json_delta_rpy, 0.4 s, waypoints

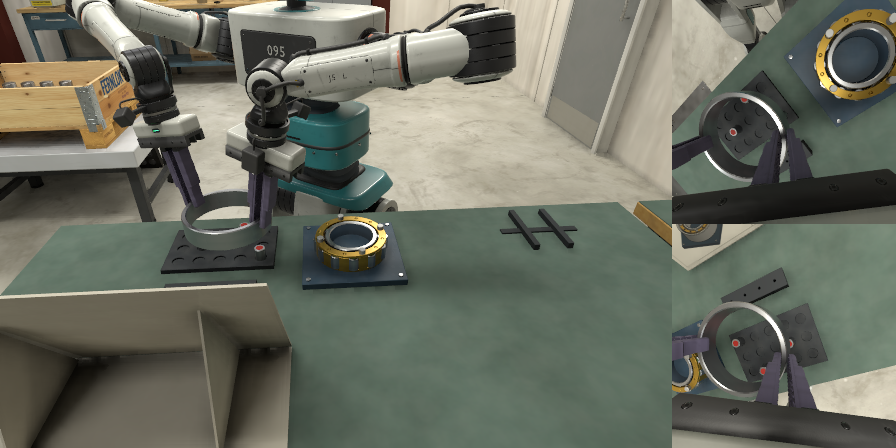R 409 -24 979, -2 20 -98, 12 -97 -20, 12. L 390 138 979, 3 -21 -98, -11 97 -21, 12. Base. Camera 870 637 1405, -69 -47 -55, -56 83 -2

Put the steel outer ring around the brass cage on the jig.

{"right": {"position": {"x": -89.3, "y": 135.1, "z": 3.6}, "rotation": {"roll": 0.6, "pitch": 0.2, "yaw": -0.1}, "grip": 0.00}, "left": {"position": {"x": -89.2, "y": 134.2, "z": 3.9}, "rotation": {"roll": 0.0, "pitch": 0.2, "yaw": 0.3}, "grip": 0.00}}
